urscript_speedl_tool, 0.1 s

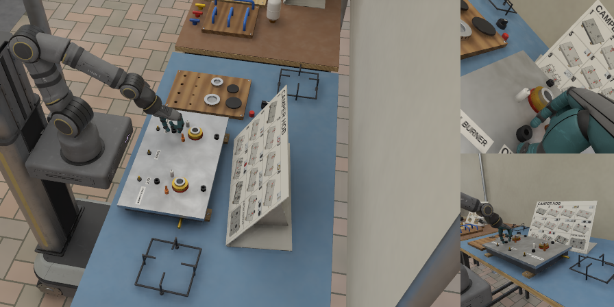R -152 1170 1109, 4 100 1, 99 -4 -16, 15, tips 13 20 104, 13 58 106, 5 37 60. Base. Camera 1229, 2 76 65, 100 -3 0

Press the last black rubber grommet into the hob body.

speedl(in_tool([0.013, -0.003, 0.001, 0.11, -0.08, 0.04]), a=5)
rq_move(208)
set_thumb([0.000, 0.000, 0.000])
set_index([0.000, 0.000, 0.000])
set_middle([0.008, -0.004, 0.010])
set_base([0.000, 0.000, 0.00])
